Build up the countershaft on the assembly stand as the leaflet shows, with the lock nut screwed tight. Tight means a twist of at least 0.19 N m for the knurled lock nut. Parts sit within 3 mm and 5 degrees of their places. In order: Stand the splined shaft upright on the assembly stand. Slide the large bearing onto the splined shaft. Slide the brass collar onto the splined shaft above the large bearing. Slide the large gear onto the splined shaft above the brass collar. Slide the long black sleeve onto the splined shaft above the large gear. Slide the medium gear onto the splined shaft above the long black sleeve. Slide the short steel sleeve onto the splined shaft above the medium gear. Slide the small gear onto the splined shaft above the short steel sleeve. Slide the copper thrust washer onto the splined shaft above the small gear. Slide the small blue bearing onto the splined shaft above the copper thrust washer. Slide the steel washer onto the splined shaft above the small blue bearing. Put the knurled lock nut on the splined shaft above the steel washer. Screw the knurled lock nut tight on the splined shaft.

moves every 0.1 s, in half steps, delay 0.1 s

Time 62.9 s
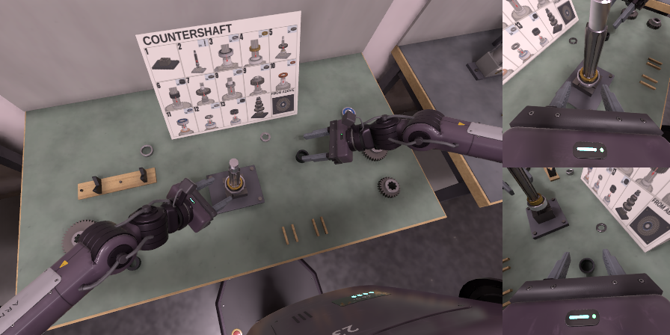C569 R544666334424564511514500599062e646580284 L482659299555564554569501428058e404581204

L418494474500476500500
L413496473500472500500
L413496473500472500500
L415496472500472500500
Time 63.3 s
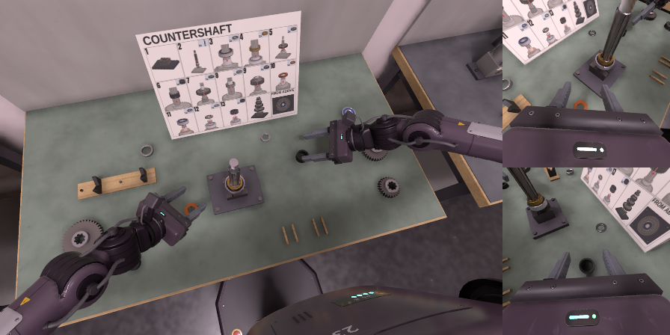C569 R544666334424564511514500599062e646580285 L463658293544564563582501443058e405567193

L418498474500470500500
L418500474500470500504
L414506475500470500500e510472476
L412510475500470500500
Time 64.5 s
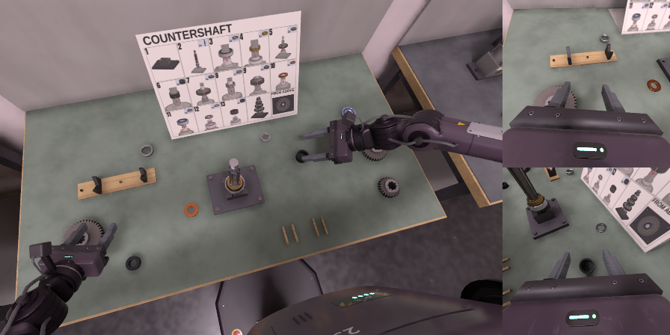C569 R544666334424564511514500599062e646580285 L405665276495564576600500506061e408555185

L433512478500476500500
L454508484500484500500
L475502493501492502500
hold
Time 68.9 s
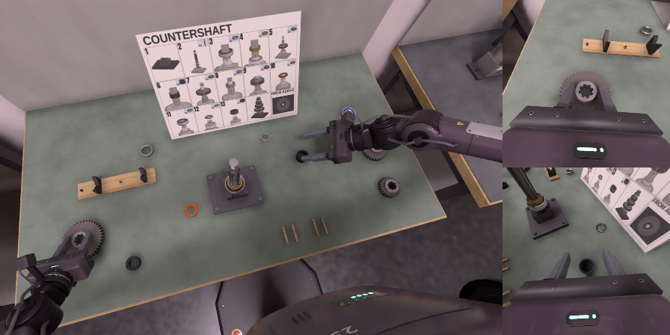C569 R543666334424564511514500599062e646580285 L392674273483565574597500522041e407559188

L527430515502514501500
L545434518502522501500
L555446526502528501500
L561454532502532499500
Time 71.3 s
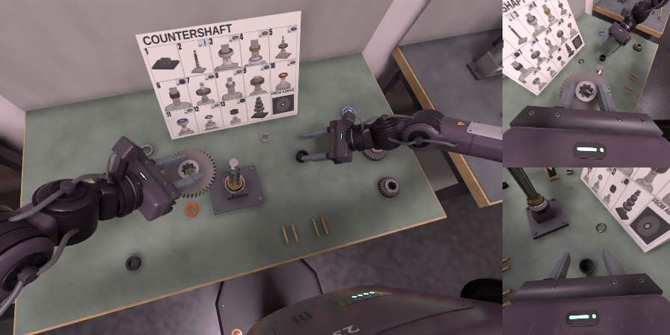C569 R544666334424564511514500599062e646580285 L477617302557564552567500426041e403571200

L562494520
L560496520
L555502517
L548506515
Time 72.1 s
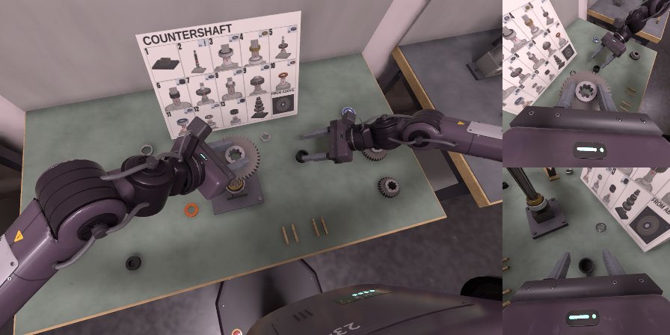C569 R544666334424564511514500599062e646580285 L496620309557564551567500426041e406589220

hold
hold
L499496496
L496496495
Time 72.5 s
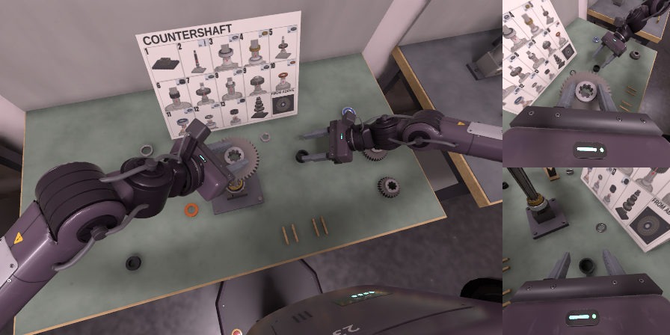C569 R544666334424564511514500599062e646580285 L496621309557564551567500426041e405589220

L496498493
L496500493
L496500493
L496498495
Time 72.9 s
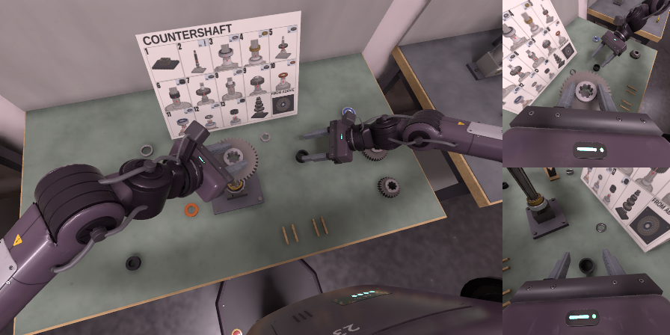C569 R544666334424564511514500599062e646580285 L495622308557564551567500426041e405588218

hold
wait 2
L499496496
L501496496
L501498496
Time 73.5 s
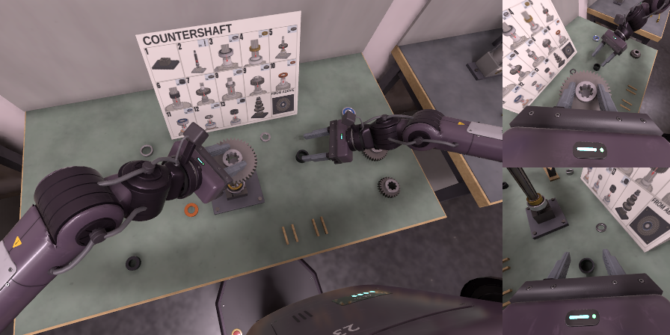C569 R544666334424564511514500599062e646580285 L495622308557564551567500426041e405588218

L501500498
L499502498
L499502496
L499502496
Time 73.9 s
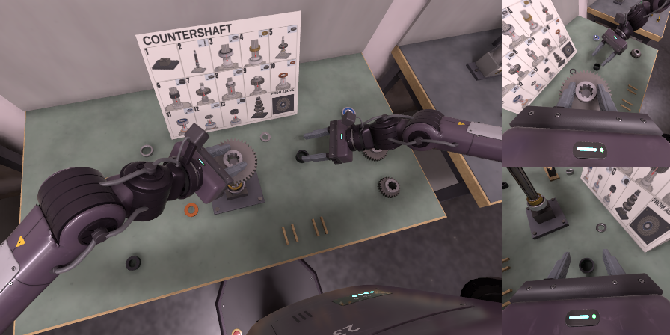C569 R544666334424564511514500599062e646580285 L495623308557564551567500426041e405588217

L501500496
hold
hold
hold
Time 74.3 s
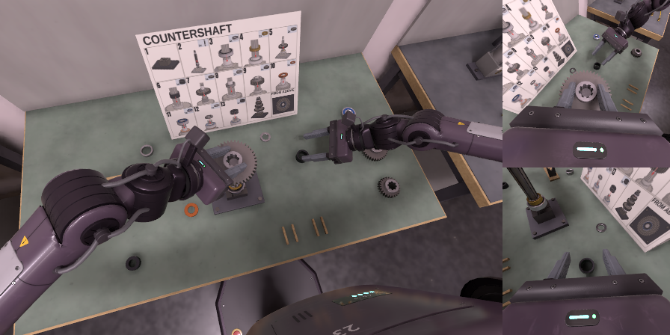C569 R544666334424564511514500599062e646580285 L495624308557564551567500426041e405589217

L501498498
L501504498
L501508496
L499512496
L499514496
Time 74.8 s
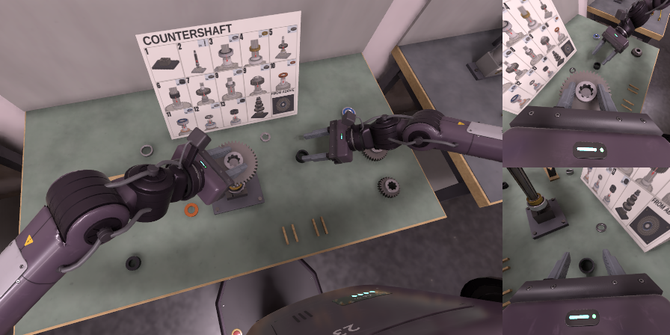C569 R544666334424564511514500599062e646580285 L495627308557564551567500426041e406590217

L501514496
L501512496
L501508496
L499502496
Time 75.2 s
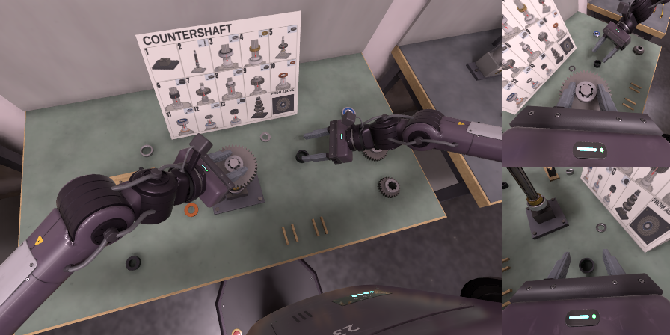C569 R544666334424564511514500599062e646580285 L495631308557564551567500426041e406591216

hold
hold
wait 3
L499496498502500499500
L499500496
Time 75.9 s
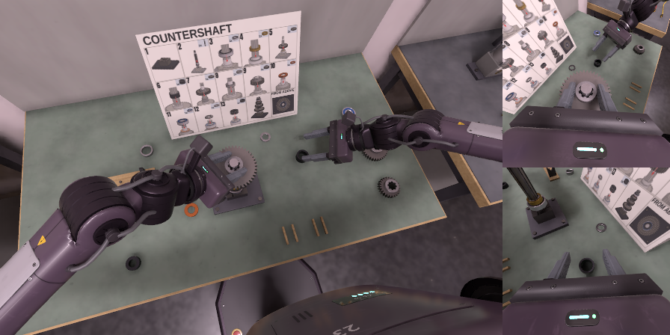C569 R544666334424564511514500599062e646580285 L495631308557564551567500426041e406591216

L499502496
L499500496
L499500496
L501502496
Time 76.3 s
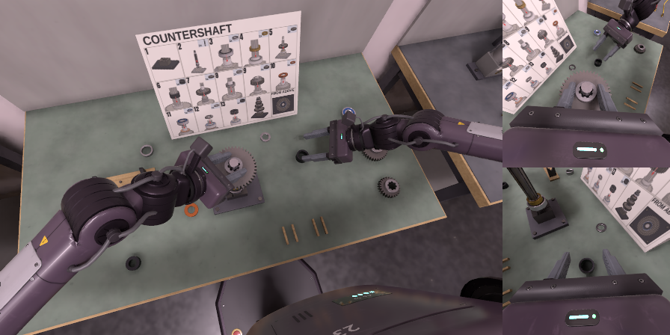C569 R544666334424564511514500599062e646580285 L495633308557564552567500426041e406591216

L501502496
L501502496
L501502496
L501500496
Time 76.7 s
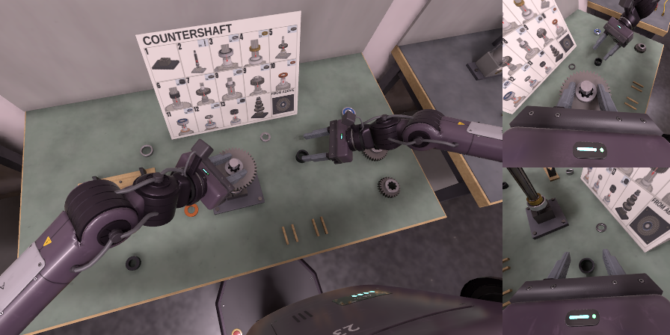C569 R544666334424564511514500599062e646580285 L495634308557564552567500426041e406592215

L501498496
hold
hold
hold
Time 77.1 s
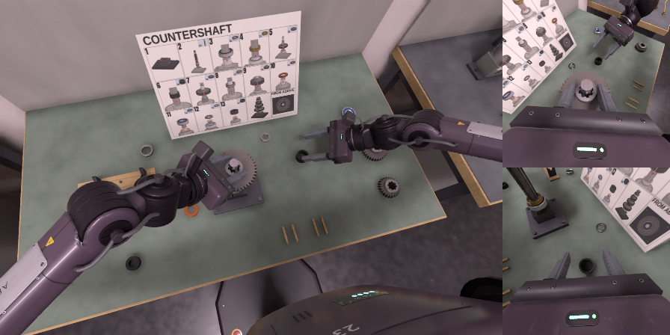C569 R544666334424564511514500599062e646580285 L495635308557564552567500426041e406592215

L499500496
L499506496
L499514496
L499518498
L501522498
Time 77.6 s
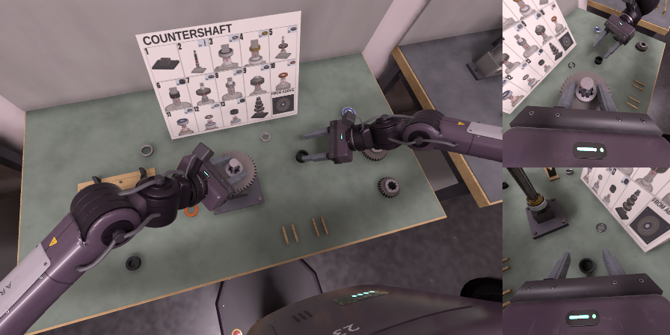C569 R544666334424564511514500599062e646580285 L495638308557564552567500426041e406593215

L501522496
L499522496
L501520498e501506504
L501514498
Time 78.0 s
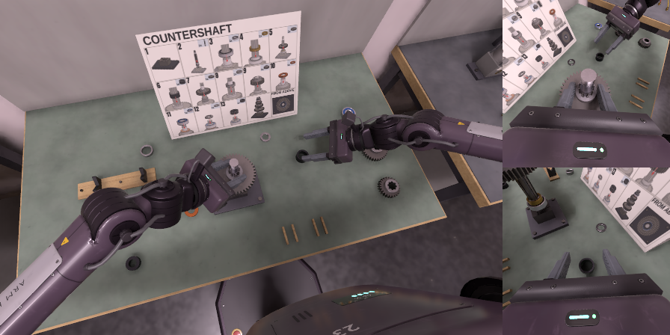C569 R544666334424564511514500599062e646580285 L495644308557564552567500426041e407595215

L501506498
L501502496
hold
hold
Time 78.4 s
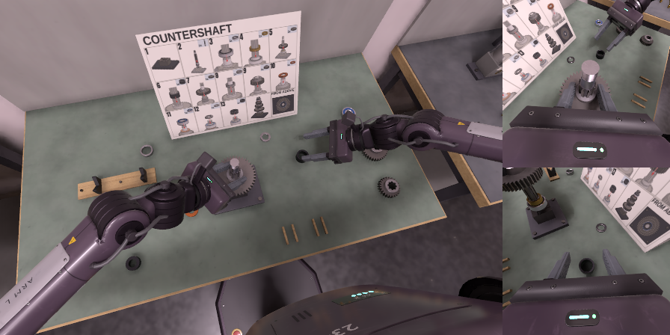C569 R544666334424564511514500599062e646580284 L496647308557564552567500426041e407595215

hold
L501500496
L499506496
L499512496
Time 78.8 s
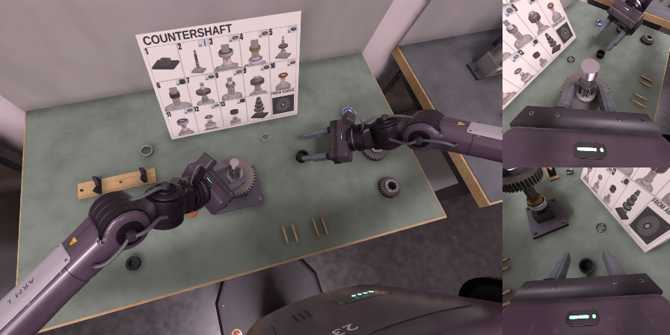C569 R544666334424564511514500599062e646580284 L495648308557564552567501426041e407596214

L499516496
L499520496
L499520496
L499518496
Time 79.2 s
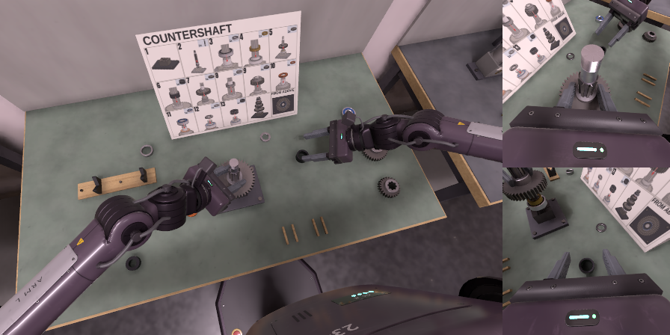C569 R544666334424564511514500599062e646580284 L495653308557564552567500426041e408597214

L499514496
L499510496
L499508496
L499506496
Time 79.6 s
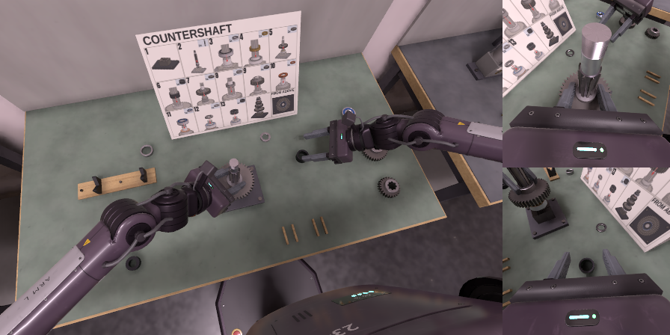C569 R544666334424564511514500599062e646580284 L495657308557564552567500426041e409599214

L501504496
L501502496
L499502496
hold
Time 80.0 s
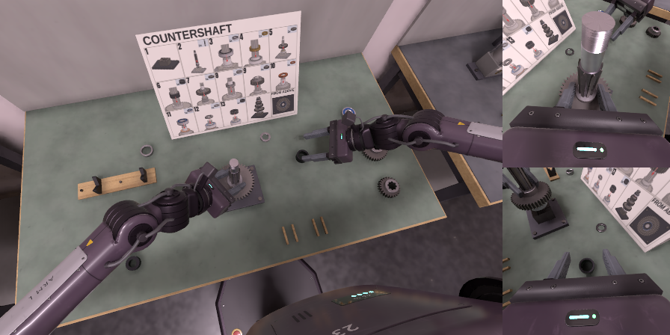C569 R544666334424564511514500599062e646580285 L495658308557563552567500426041e409599214

hold
L499498496
L501500496500500500519
hold
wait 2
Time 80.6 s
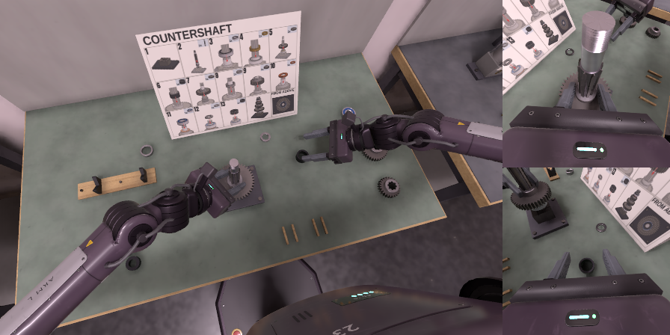C569 R544666334424564511514500599062e646580285 L495658308557563552567500426041e409599214

hold
L499498498
hold
hold
